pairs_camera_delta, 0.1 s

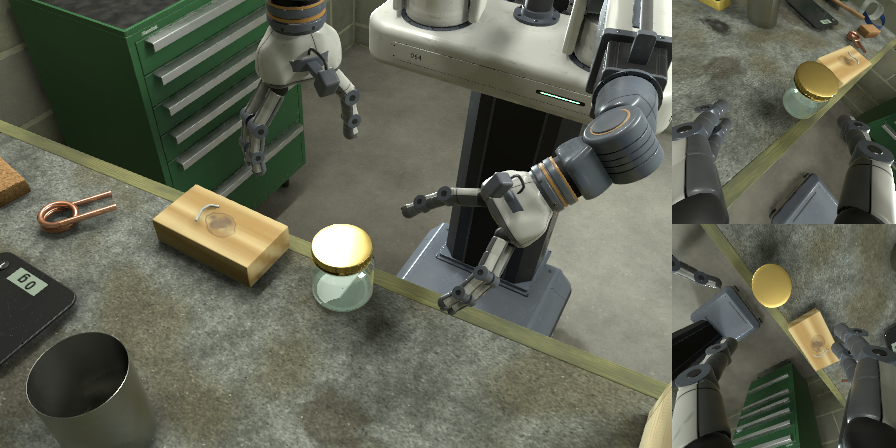R -37 -97 704, 1 72 69, -88 33 -33, 108, tips 0 -62 147, 12 63 148, -12 63 148. L 119 36 735, -79 50 34, -28 -80 53, 121, tips 0 70 146, 12 -68 147, -12 -68 147. Camera 645, -1 -72 -69

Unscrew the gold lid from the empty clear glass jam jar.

R: position x=+9 y=+11 z=-1 rotation rx=+0.2 ry=+7.2 rz=+6.9 grip=+1 thumb thumb_x=+0 thumb_y=-2 thumb_z=-1 index index_x=+0 index_y=+3 index_z=-1 middle middle_x=+0 middle_y=+3 middle_z=-1 | L: position x=-8 y=+3 z=+14 rotation rx=-2.6 ry=-1.9 rz=+4.2 grip=-5 thumb thumb_x=+0 thumb_y=-1 thumb_z=+0 index index_x=+0 index_y=+0 index_z=-1 middle middle_x=+0 middle_y=+0 middle_z=-1
